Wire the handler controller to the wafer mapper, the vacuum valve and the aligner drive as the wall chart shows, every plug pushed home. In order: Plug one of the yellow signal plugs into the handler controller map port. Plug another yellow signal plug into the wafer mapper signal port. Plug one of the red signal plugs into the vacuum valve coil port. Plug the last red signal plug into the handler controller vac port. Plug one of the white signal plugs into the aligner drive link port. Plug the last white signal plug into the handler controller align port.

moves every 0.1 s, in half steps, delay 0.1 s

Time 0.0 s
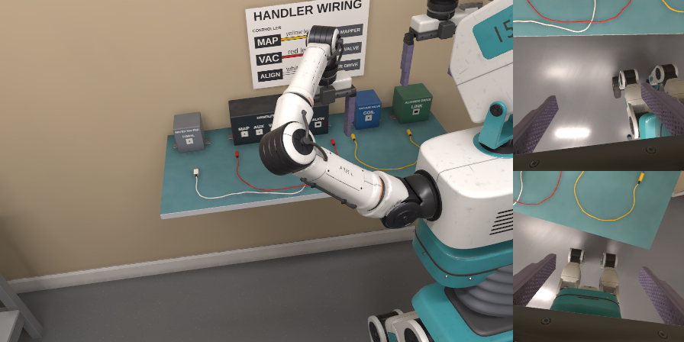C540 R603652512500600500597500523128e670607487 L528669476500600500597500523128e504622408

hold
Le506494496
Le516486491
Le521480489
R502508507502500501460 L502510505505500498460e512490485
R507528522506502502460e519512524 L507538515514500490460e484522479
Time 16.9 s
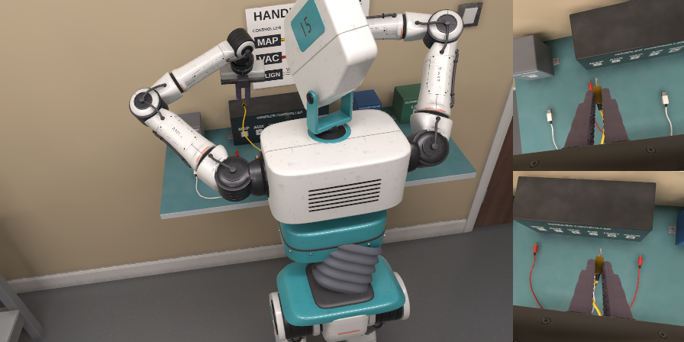C540 R524683556483592536599515508012e610621519 L474684551492593537600506508011e416647495

R486518497 L483532494498498499500
R470536495501500503500 L464564489499496497500
R460546493 L452582484497496497500
R460548493502500505500 L451586482497496497500
R462548494 L451588482497496497500
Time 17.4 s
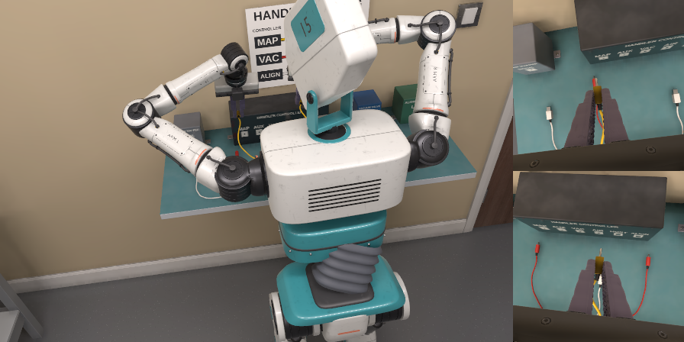C540 R519690555482592536598516508012e605622521 L467696549492593535599504510011e410654490

R462546494500500504500 L449590481497494497500
R460546493500500504500e464506510 L449590483497494497500
R460548493502498505500e462506509 L451590484496496499500
R462546494e462510511 L451588484496496499500
R460544493500500504500e460514511 L449586483499494497500
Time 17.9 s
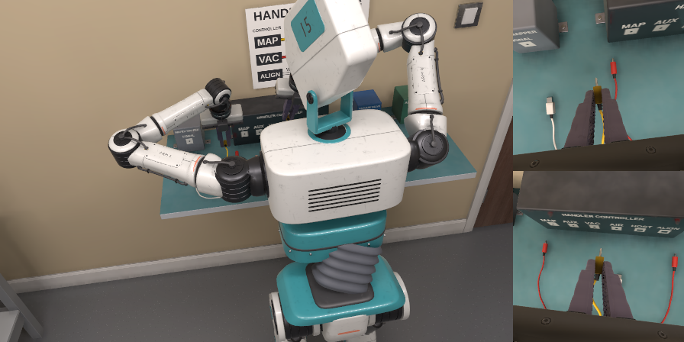C540 R508703553478590538598520509012e595625525 L453721544493594532599502515011e400667476

R455542494500500504500e456514509 L443578481499494497500
R453540495503500503500 L437566481499496497500
R452536497502500505500 L438544483
R450534496 L441524486498498499500
R448530496500500504500 L449508489498494499500
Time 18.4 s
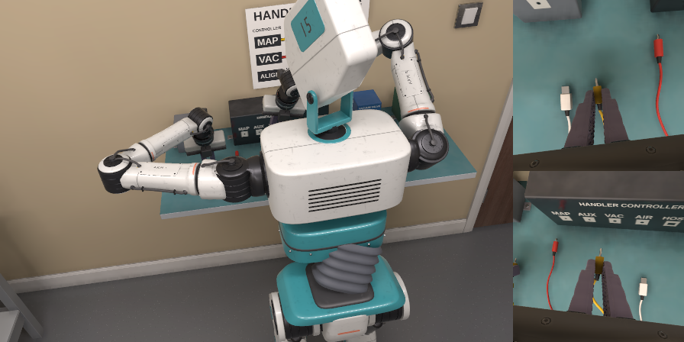C540 R496714552476589539597522509012e582629528 L439740540494595531598500519011e395674459

R446528497502500505500 L455502489500490500500
R443524498 L457498488501488503500
R445518499503498503500e451516494 L458498486499486502500
R451514499e458512493 L456500486500486500500
R460510500500500504500e468512494 L459500485500486500500
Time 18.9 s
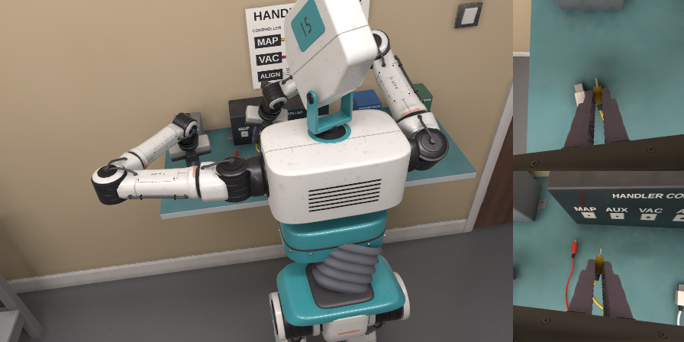C540 R480722551473588540596525509012e568635528 L424741536491595530596500528012e394674450

R468508499 L461500483500488500500
R477506500501500503500 L466500487500490500500
R487502500 L481500493
L495500496499498502500
hold
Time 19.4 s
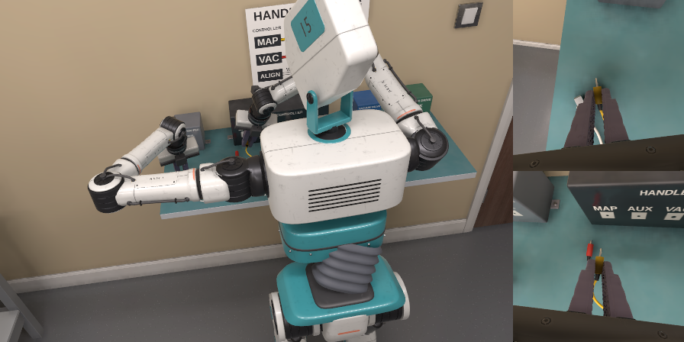C540 R472724551471587541596528510012e561638527 L415741532489595529593500537012e394674443

hold
R498510510 L509476516502506501500
R498522523499500502500 L517454534506514500500
R499528532 L518456556510522502500
R497524537500500504500 L514470571513528505500
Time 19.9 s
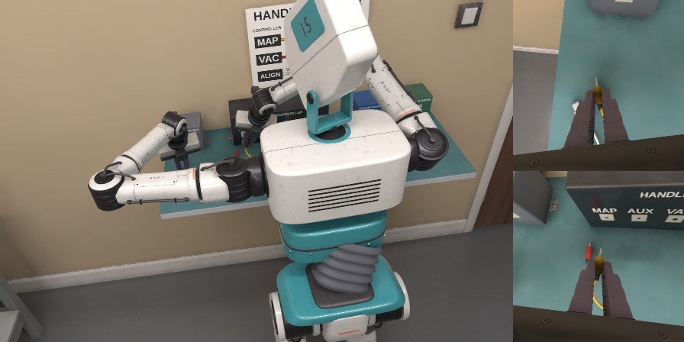C540 R472726552471587541596528510012e561640528 L416738535489595530594500534012e394673446

R495518537 L510480583516530504500
R497512535499500502500e500510504 L505488579514526503500e502494539
R498506529499500502500e502510505 L499494564508514501500
R498502523 L497496548
R499500515 L499500525
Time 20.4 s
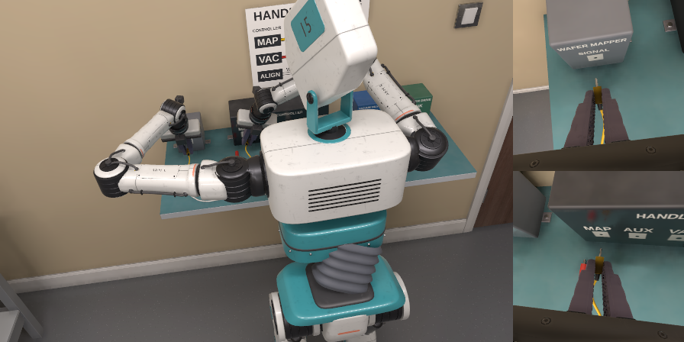C540 R471731563468586540595530510012e562645531 L419731556495590543599500510012e395672457

hold
hold
hold
R497500501 L501500503490500498500
R495500502 L502498505482500497500
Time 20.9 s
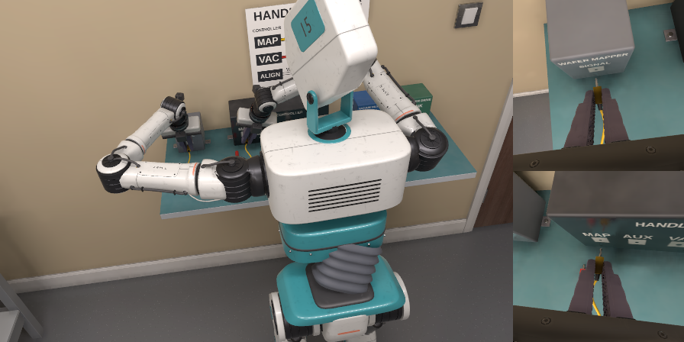C540 R471731565468586540595531510012e562646531 L419731559495590543599500510012e395672460

R495500507 L503498510487500500500
R498500512 L502498511496500500500
R498500512 L500498513
R498500516 L498500516
R500500522502500501500 L497500520502500501500
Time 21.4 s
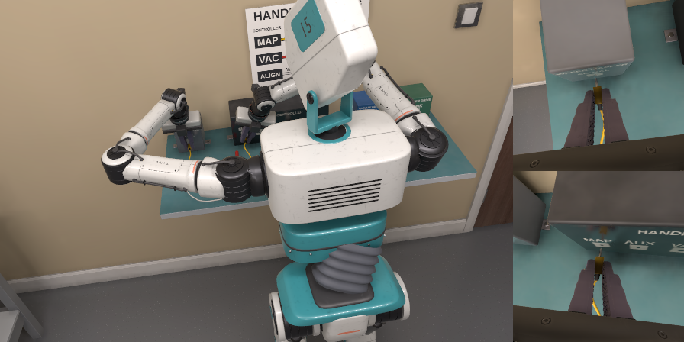C540 R470731566468586540595531510012e561647531 L419731561496594535599500510012e397671467

R500498528 L497498525504500500500
R501498532504500501500 L496496526506500500500
R501496532504502500500 L498496529
R501496532 L496496526
L497496525
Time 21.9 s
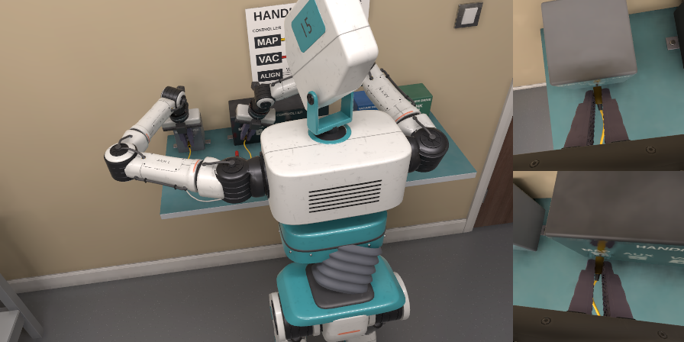C540 R470731570468586540595531511012e561650532 L419731565497594535599500510012e398672471

R500498511504502501500 L499498508504500501500
R498500499501502503500 L500500500502500501500
R498502493499500502500 L500502494500500500500
R499502491 L500502494
R501500503502500501500e497494497 L501500503
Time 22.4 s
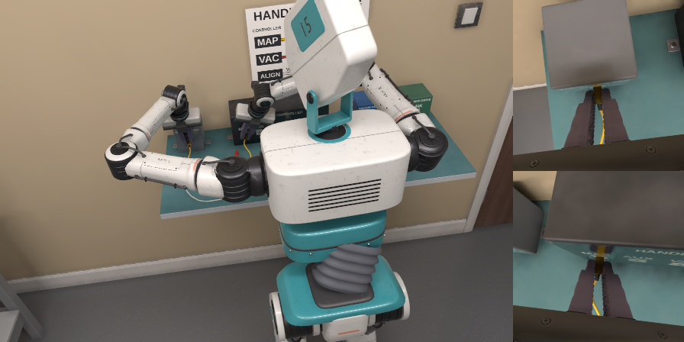C540 R469731571468586540595531510012e562650533 L419731566496594535599500510012e398671471

R502498511 L500498511503500499500
R499498508 L500500506
R499500502 L499500502502500501500
hold
hold
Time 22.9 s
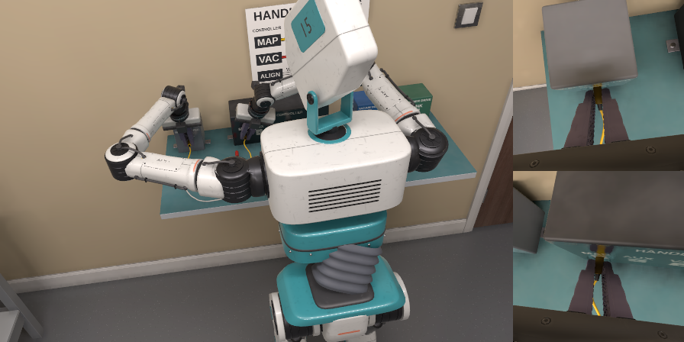C540 R469731571468586540595531510012e561649532 L419731566497593535599500510012e398672471

hold
hold
R499500502500500500524 L499500502500500500524
hold
hold
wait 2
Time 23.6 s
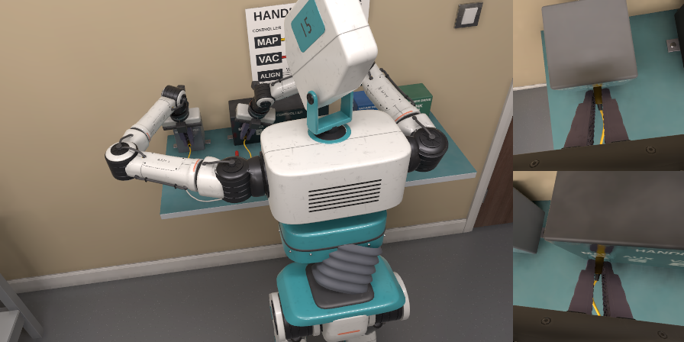C540 R469731571467586540594531510015e561649532 L419731566496594535599500510013e398672471

hold
R504488491 L502494494
R510466480 L505482487
R531450475501500496500 L511468481
R559448473503500493500e544442491 L521462478502500501500
